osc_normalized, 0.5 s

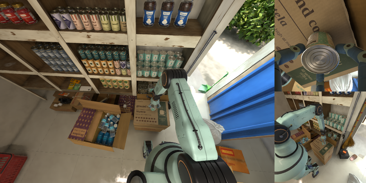R 453 47 132, -2 -5 -100, 49 -87 3, 70, tips 0 -42 146, 36 21 146, -40 23 147. Base. Camera 40 213 1079, 52 2 -85, 4 -100 0

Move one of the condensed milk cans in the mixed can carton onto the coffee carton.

[0.004, 0.001, -0.001, 0.000, 0.000, 0.000, -0.42, 0.000, -0.105, 0.001, 0.100, 0.052, 0.002, -0.071, 0.039, 0.000, 0.000, 0.000, 0.000]
